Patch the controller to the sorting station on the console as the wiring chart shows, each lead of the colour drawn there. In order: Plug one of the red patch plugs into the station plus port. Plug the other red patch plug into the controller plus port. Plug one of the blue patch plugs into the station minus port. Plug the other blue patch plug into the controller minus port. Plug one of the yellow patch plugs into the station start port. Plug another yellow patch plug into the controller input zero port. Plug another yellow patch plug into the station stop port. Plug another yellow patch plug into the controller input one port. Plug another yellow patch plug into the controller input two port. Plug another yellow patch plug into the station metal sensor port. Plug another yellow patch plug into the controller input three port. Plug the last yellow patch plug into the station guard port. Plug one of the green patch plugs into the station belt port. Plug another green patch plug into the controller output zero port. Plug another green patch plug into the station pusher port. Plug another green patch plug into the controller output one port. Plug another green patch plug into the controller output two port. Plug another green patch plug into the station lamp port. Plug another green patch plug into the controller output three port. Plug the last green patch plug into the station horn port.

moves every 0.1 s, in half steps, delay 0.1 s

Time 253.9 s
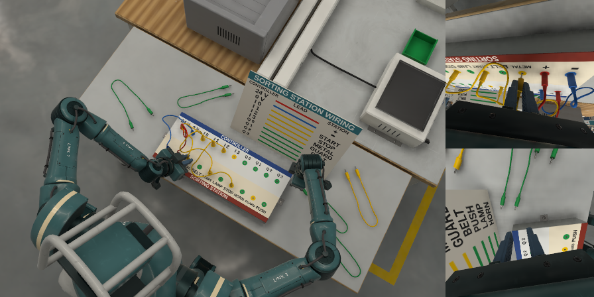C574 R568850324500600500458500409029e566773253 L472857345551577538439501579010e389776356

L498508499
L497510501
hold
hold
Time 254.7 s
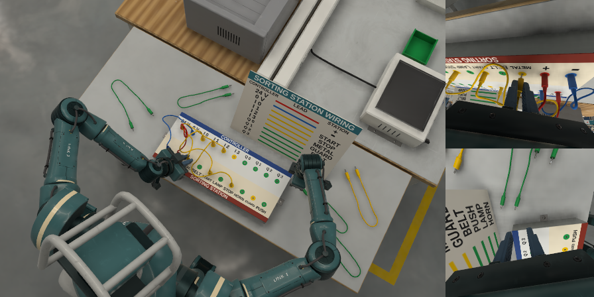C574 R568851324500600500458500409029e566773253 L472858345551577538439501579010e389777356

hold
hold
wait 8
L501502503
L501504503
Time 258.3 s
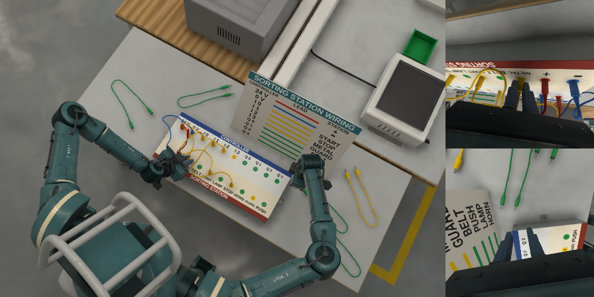C574 R568851324500600500458500409029e566773253 L472861345551577539439501579010e388782355

hold
L498498499500500500519
R500500500
hold
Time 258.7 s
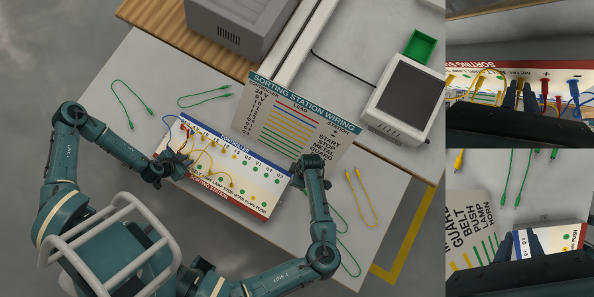C574 R568850324500600500458500409029e566773253 L472861345551577539439501579024e388781355

hold
hold
hold
R500500500498504499504
R501498498498510499500 L498500499
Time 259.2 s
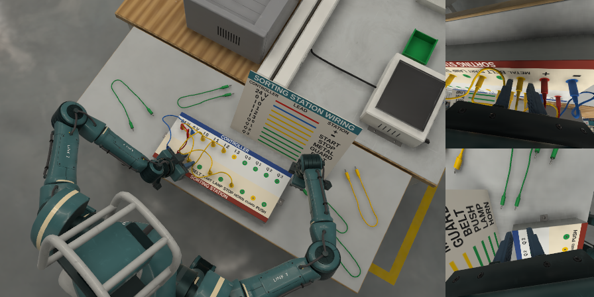C574 R568850324500600500458500409029e566773253 L472861345551577539439501579029e388781355

R504498495499516497500 L498498499
R505498493499522497500 L498496499
R505498493499530497500 L498496499
R505496491497534497500 L496494499
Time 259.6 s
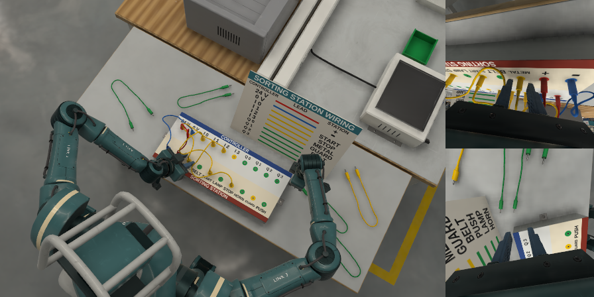C574 R569850323502600498443500418033e567772252 L472860345551577539439501579029e387781355

R505496491497534497500 L495492496
R505496491497534497503 L495492496
R505498491497534497500 L495490496
R505498491497534497495e500492500 L496486494500502500500
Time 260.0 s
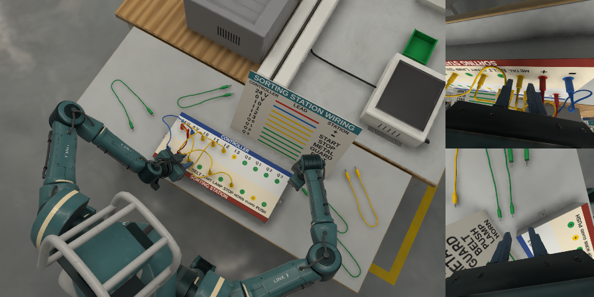C574 R570849321503600496426500433036e567772252 L471859344551577539439501579029e386780355

R505498491494534498500e499492504 L494482493
R505496491494534498500e499494504 L493482491
R504496491494534498500 L493480491499502502500
R505496491496534499500 L495476492499504502500
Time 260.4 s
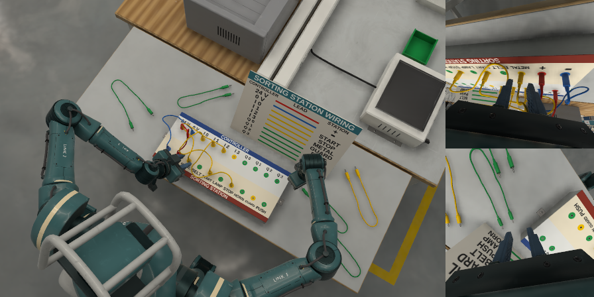C574 R572848319504599491409499458031e567771253 L469854342551577538440501580029e384778356

R505498491496534499500 L495476492499504502500
R506498489496536499500 L495476490500506500500e495478502
R504496491496534499500 L498476489500506500500
R505496491494534498500 L499474487499506502500
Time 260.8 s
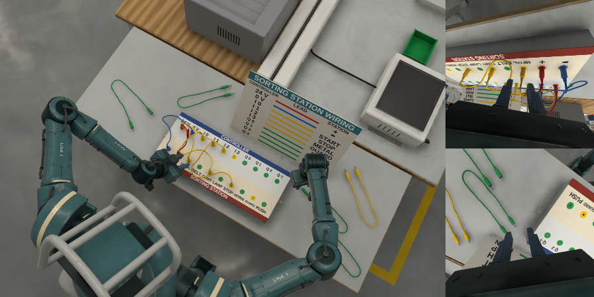C574 R573848317502599487401500483031e567771252 L468849340552578536443501582029e383773356

R505496491494534500500 L503474486499506502500
R504496491496534500500 L506474485499508502500
R504496491496534500500e500494500 L509476482499510502500
R504496491496534500500 L512476481499510502500
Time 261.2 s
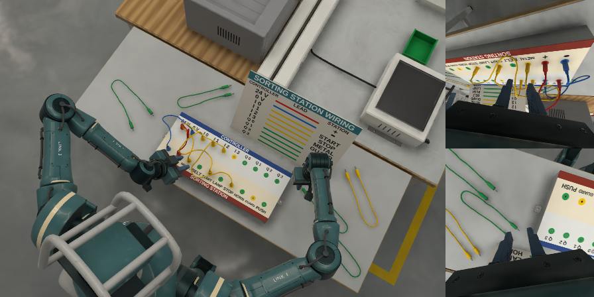C574 R574847316499599484400500506031e567771253 L469844337553578533447500585029e383770356

R503496493493534502500 L514478480499510502500
R503498493492534503500 L516480480500510500500
R503500493492534503500 L519482479500510500500
R504500491492534503500 L519482479500510500500e521482501
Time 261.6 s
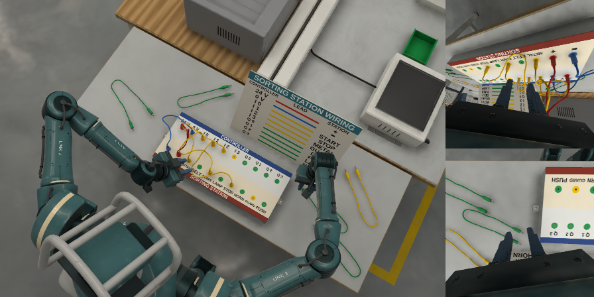C574 R575846314493598480405499531031e566771254 L472839333555579528454500589029e386767357

R504498491492534503500 L521484478500512500500e525482501
R501498492492534503500 L522486476500512500500e525486501
R501498492492534503500 L524484477498510499500
R501498492493532506500 L523484479498510499500
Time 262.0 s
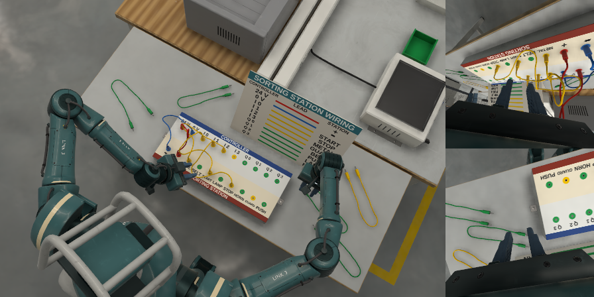C574 R576846312483596477418500558031e566772255 L477835327557579523462501593029e392763357

R503498493493532506500 L520486480500510500500
R504498495494534504500 L520488480500510500500
R502498494493534506500 L520488482500510500500
R503498493495534507500 L516490485500508500500
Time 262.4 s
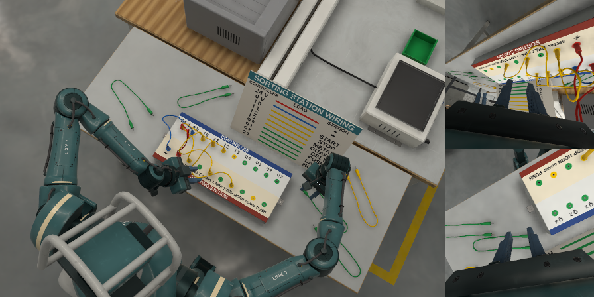C574 R576846311475594478433500574031e566773255 L481833323558579519468501595029e396761357

R502498494495534507500 L514492486500506500500
R504498495495534507500 L511494487500506500500
R503498497497530507500 L510494491
R501498498498526506500 L507494494500504500500e510488497
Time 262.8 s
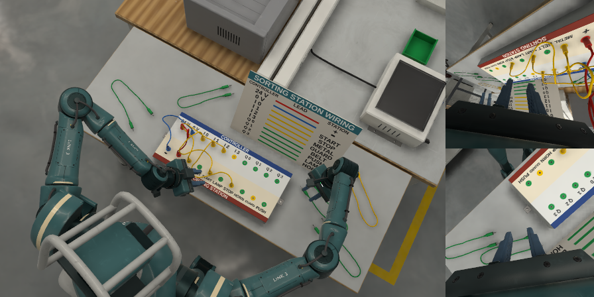C574 R577845310465592482454500589031e566775253 L484831321559579516473500596029e399760357

R501500498497518503500e501498496 L504496495
R501500498499512504500e500494500 L503498497
R502498501e500496500 L503498499
hold
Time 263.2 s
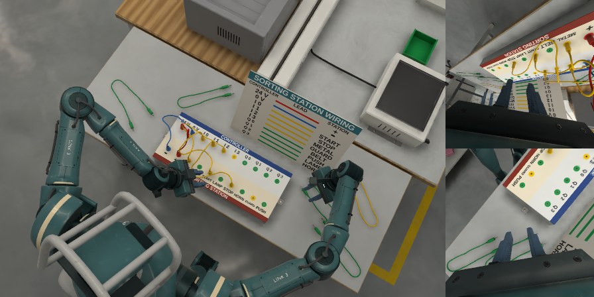C574 R577845309460590486466499594031e566775252 L485830320559579515474500597029e401758357

R500500500
hold
hold
B501496500
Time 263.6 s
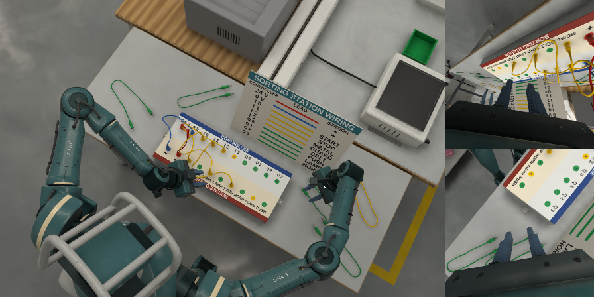C574 R577845309460590486465499594031e566775252 L485830320559579515474500597029e401758357

B503490500
B505484500
B507478500
B509473500
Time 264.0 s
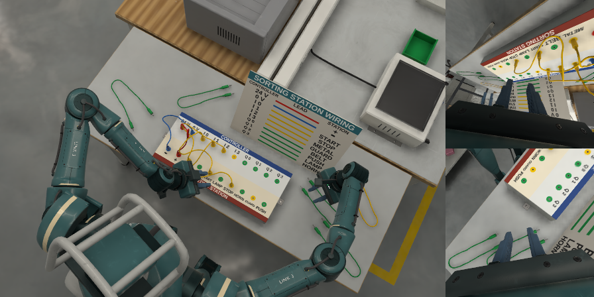C574 R582845308460590486465500594031e570775251 L490830319559579515474500597029e405758356

B510469500
B510467500
B510466500
B510466501
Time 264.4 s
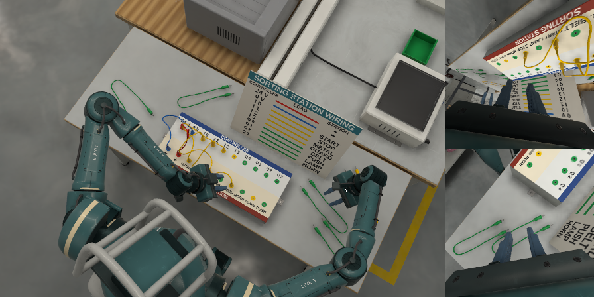C574 R597845305460590486465499594031e584775249 L505830316559579515474500597029e418758353

B510468501
R500500500 B509472500
B507477500
B505482500
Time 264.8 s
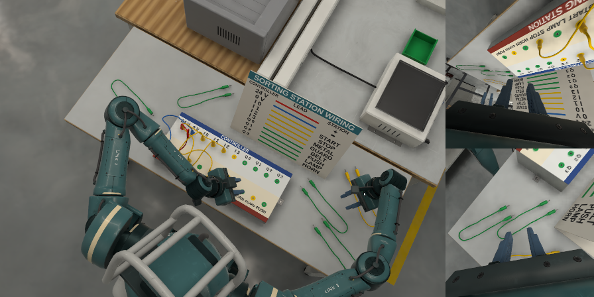C574 R610845302460590486465499594031e598775246 L518830313559579515474500597029e432758350

B504488500
B502494500
hold
hold
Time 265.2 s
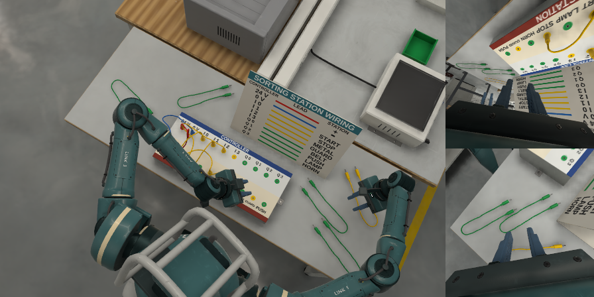C574 R615845301460590486465499594031e604775244 L523830312559579516474500597029e438758349

hold
hold
R502502501499504502500
R501502503499508502500
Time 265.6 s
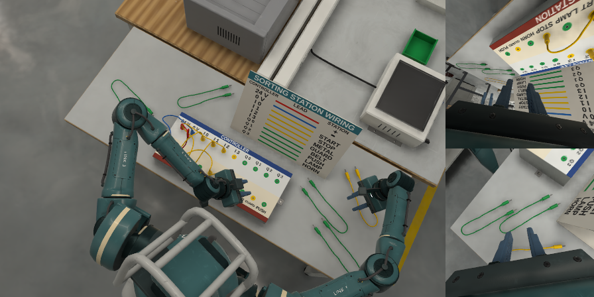C574 R615845301459590486466499594031e604775245 L522830312559579516474500597029e438758349

R502502505499516504500
R504504506498524506500
R506506507499530508500
R508508507499532508500
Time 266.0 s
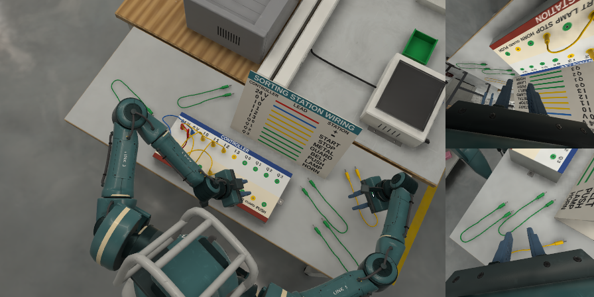C574 R615846302455589491479500598031e603776245 L522830312559579516474500597029e438758349

R507506509499534508500
R507506509499534508500
R509506510501536509500
R507506509501536509500
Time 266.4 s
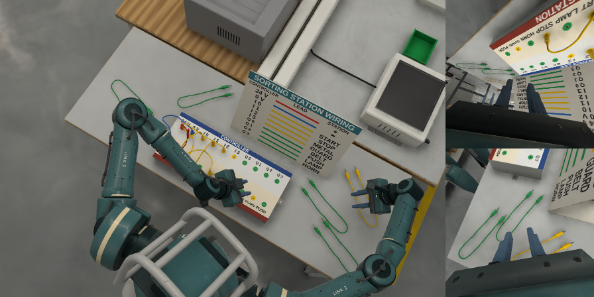C574 R617847304448585503505500600031e603779244 L522830312559579515474500597029e438758349

R507508509501534509500
R508506512503534510500
R511506511503534508500
R512504509503534508500
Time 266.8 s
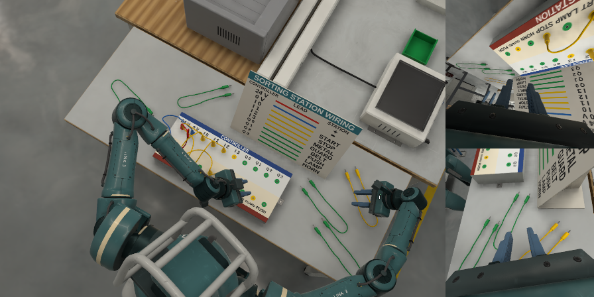C574 R619849306445582518531500595031e604782241 L522830312559579515474500597029e438758349

R509506510505534508500e507500475
R511508511505534508500e507500475
R512508513503534508500
R513510511504534506500
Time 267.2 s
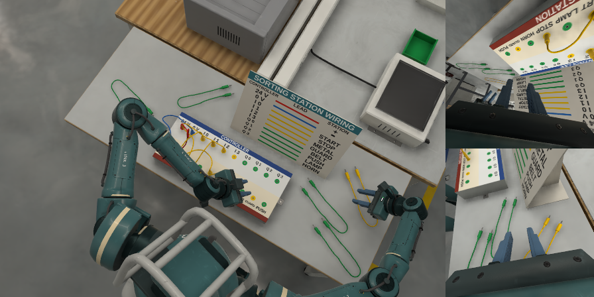C574 R621850308447577534554500584031e605782236 L522830312559579516474500597029e438758349

R509508516506532507500
R507512520506532507500
R507516526507528505500
R506518530505526504500
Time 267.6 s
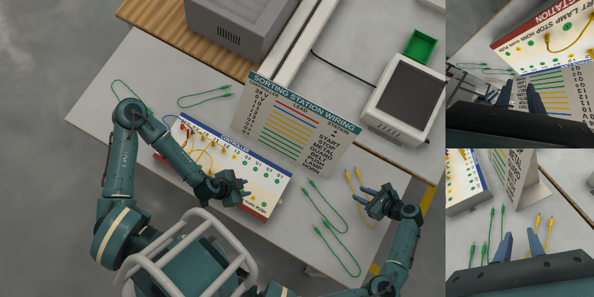C574 R623853312453573549573500568031e606784230 L522830312559579516474500597029e438758349

R502520535505524504500
R501520537507524503500
R502522535507524503500
R502522535506524502500
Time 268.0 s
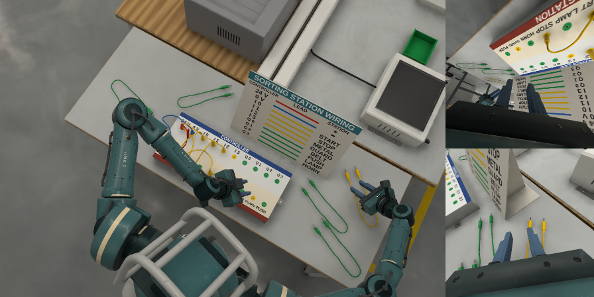C574 R624858320462569562585500552031e605789231 L522830312559579516474500597029e438758349

R504522536505524504500
R504520536507524503500
R502520533506522502500e488528504
R503516527504518501500e488528504
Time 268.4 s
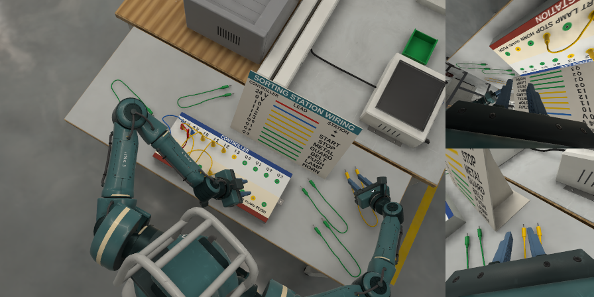C574 R624862327471566570592500538031e603792233 L522830312559579516474500597029e438758349

R504512519504514501500
R501506513502510501500
hold
hold
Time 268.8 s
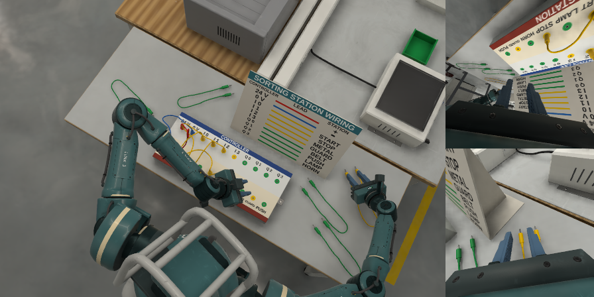C574 R624864331477564573596501529031e601796234 L522830312559579516474500597029e438758349

R500500500
hold
hold
hold
hold
R498500499
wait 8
R497516501
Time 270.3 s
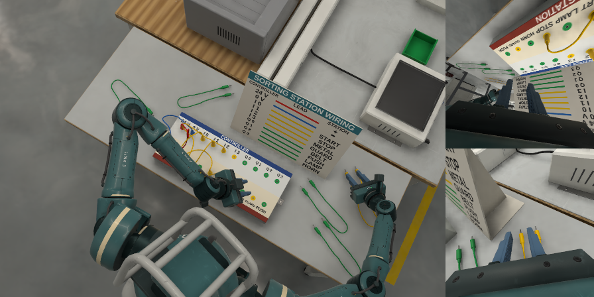C574 R624864331477564573596500529031e601796233 L522830312559579516474500597029e438758349

R496534505
R495544507502502501500
R495544507
R497536503
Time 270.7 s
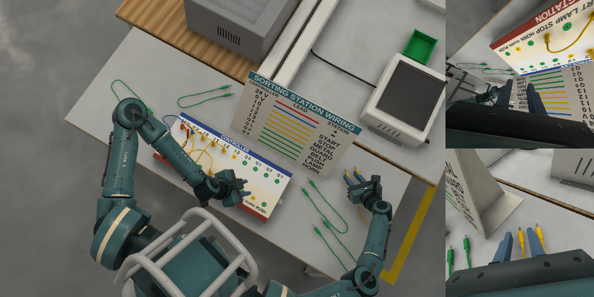C574 R623871332478564574596501529031e599800237 L522830312559579516474500597029e438758349

R497524501
R500512500
hold
hold
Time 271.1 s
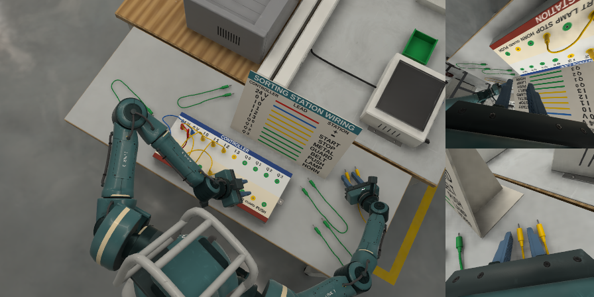C574 R623875332478563574596500529031e595804240 L522830312559579516474500597029e438758349

R500502500498500499469
hold
hold
R496502499500500500500
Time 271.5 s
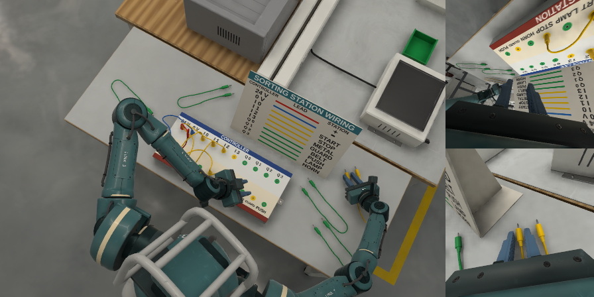C574 R623875332478564574596500528016e596804240 L523830312559579516474500597029e438758349

hold
hold
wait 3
R500492500
R501482498498496499500
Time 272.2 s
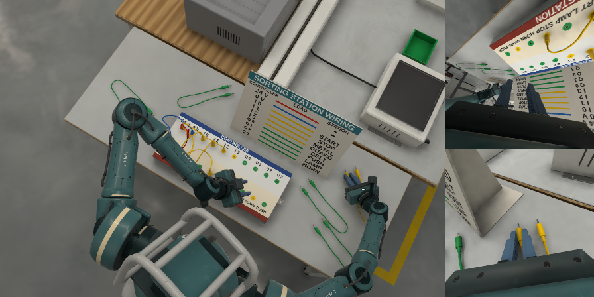C574 R623875332478564574596500528010e596804239 L522830312559579516474500597029e438758349

R504460495496494499500
R501444492493490497500
R502436488491484496500
R501434485491478496500
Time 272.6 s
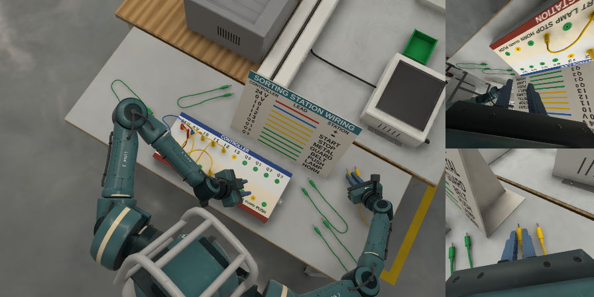C574 R623868331476567571595500533010e600798236 L522830312559579515474500597029e438758349

R503440482489472496500
R501446481487468495500
R501448481488466493500
R500446483488466491500
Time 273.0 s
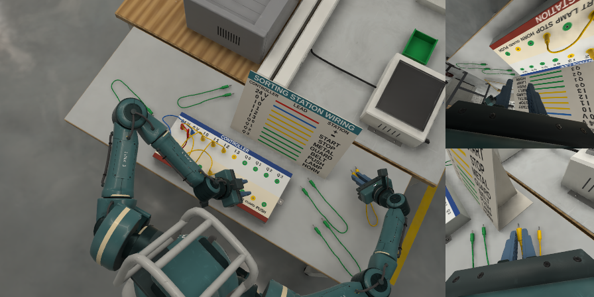C574 R623855327466573559586500551010e603789236 L522830312559579516474500597029e438758349

R501446481488466491500
R503448480488464491500
R503448480489464489500
R505448482489466489500
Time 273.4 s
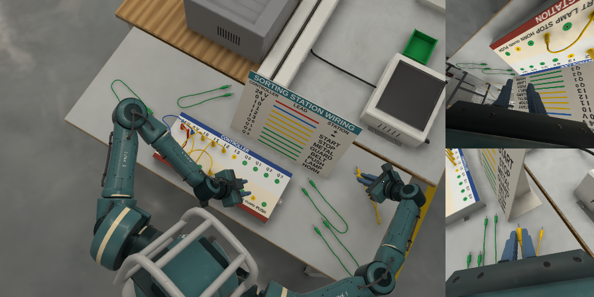C574 R624841323457581540568499574010e603781243 L522830312559579516474500597029e438758349

R505448482492466488500
R505448481492464488500
R505448481492464488500
R506448483494466487500
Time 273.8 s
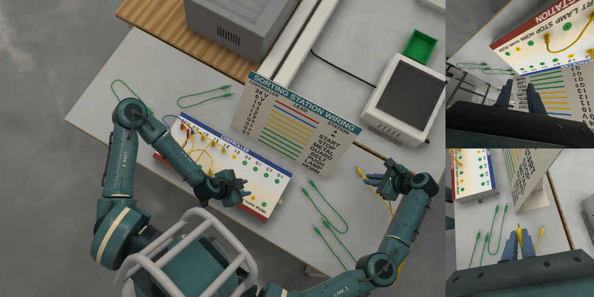C574 R625831319456586525549499587010e602775247 L522830312559579516474500597029e438758349

R506448483494466487500
R505448481494466487500
R505450482497466486500
R505450482497464486500
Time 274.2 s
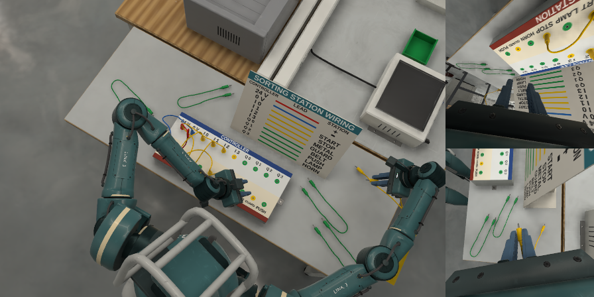C574 R627820316460591511525499597010e601768251 L522830312559579516474500597029e438758349

R505452482497464486500e498464499
R503456486499466487500e501464498
R504458489501466485500
R504460491501466485500
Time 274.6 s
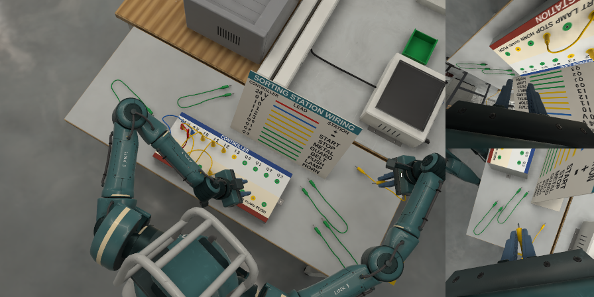C574 R628808312470595499495499600010e602759250 L522830312559579515474500597029e438758349

R501462492502466488500
R500462494502464488500
R502462494502464488500
R502464494504466489500
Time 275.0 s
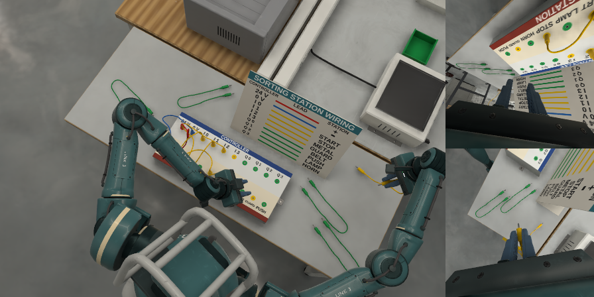C574 R628801311479598495472499596010e602756248 L523830312559579515474500597029e438758349

R500464496507466488500
R500464496507466488500
R501462496506466489500
R501462496506464489500
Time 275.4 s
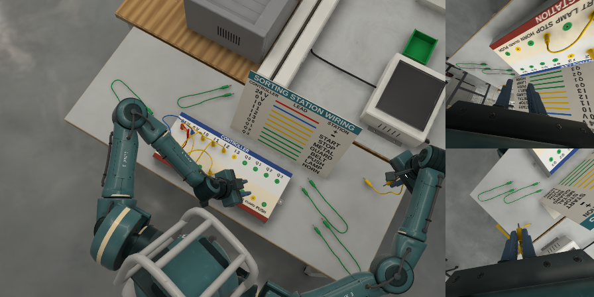C574 R628793310490599495448499585010e603752244 L523830312559579515474500597029e438758349

R500462496508464490500
R500462494510466491500
R500462494510466491500e504480474
R500462496510466491500
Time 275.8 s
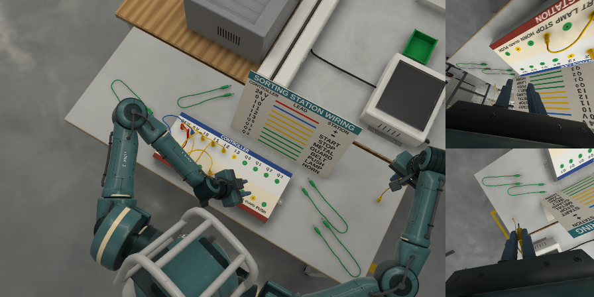C574 R628784309498600500427499568010e604749240 L522830312559579515474500597029e438758349

R499462497509466493500
R499462497511466493500
R498464499513464494500
R498462499513464494500
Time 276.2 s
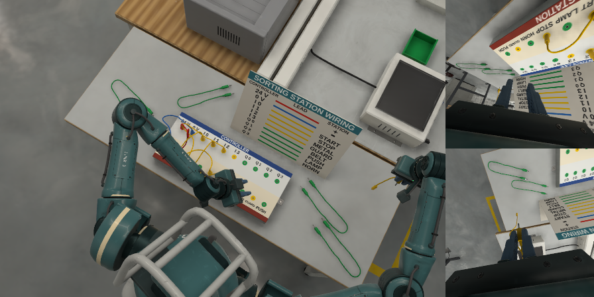C574 R628776308503600508412499547010e605746235 L522830312559579515474500597029e438758349

R496464500512466496500
R493466502512466496500
R491470501511464498500
R489472500511464498500
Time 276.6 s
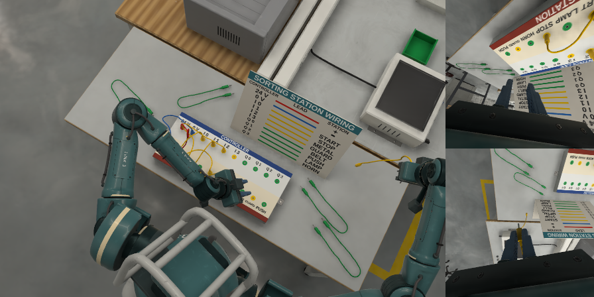C574 R626767308503598519402499518010e605745231 L522830312559579515474500597029e438758349

R487476499511466500500
R485478499511464500500
R484482498511464500500e502496488
R483482500510464502500e502496490
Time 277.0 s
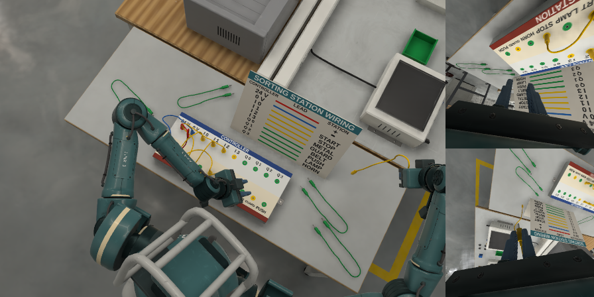C574 R624762307498596527400499494010e606745229 L522830312559579515474500597029e438758349

R483480500510464502500e500498496
R483480500509464504500e499500497
R482480497509464504500
R480480497509464504500
